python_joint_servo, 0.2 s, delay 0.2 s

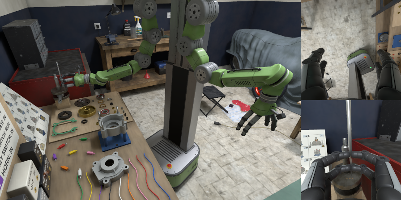R joints 14 -16 29 70 67 28 10, 597 -427 189, 80 -60 0, -60 -80 0, 0, tips 18 -8 130, 18 8 130, -18 7 130, -18 -7 130. L joints 85 -17 52 76 58 -145 121, 113 572 127, 0 0 -100, 85 -53 0, 126, tips 18 74 147, 18 -74 147, -18 -74 147, -18 74 147. Torso joints 771. Base. Camera 864 680 645, -58 -62 -52, -73 69 -1
right.servo_j([0.245, -0.278, 0.511, 1.220, 1.171, 0.482, 0.179])
right.gripper.move(0.000)
right.move_thumb(0.018, -0.008, 0.130)
right.move_index(0.018, 0.008, 0.130)
right.move_middle(-0.018, 0.007, 0.130)
right.move_ring(-0.018, -0.007, 0.130)
left.servo_j([1.484, -0.291, 0.906, 1.335, 1.015, -2.536, 2.118])
left.gripper.move(0.126)
left.move_thumb(0.018, 0.074, 0.147)
left.move_index(0.018, -0.074, 0.147)
left.move_middle(-0.018, -0.074, 0.147)
left.move_ring(-0.018, 0.074, 0.147)
torso.move(0.771)
base.move(0.000, 0.000, 0.000)

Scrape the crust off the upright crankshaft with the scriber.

right.servo_j([0.231, -0.271, 0.512, 1.209, 1.172, 0.499, 0.171])
right.move_thumb(0.018, 0.006, 0.121)
right.move_index(0.017, -0.015, 0.112)
right.move_middle(-0.019, -0.016, 0.111)
right.move_ring(-0.019, 0.016, 0.112)
left.servo_j([1.484, -0.294, 0.908, 1.337, 1.016, -2.537, 2.119])
